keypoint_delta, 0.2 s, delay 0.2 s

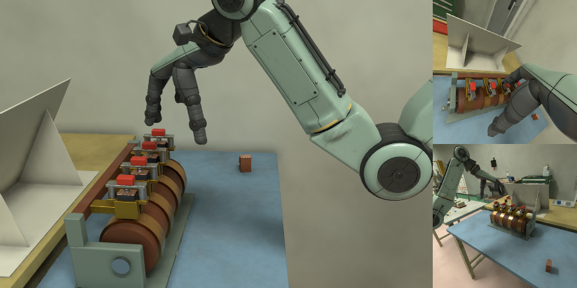R -77 235 657, -6 100 -1, -69 -3 72, 115, tips 19 -13 147, 30 120 151, 8 126 150, -13 48 80. Base. Camera 1332, 0 38 92, 100 1 0

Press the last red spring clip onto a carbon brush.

R525483516528498522492504479t500500500i500505498m500500500r500500500
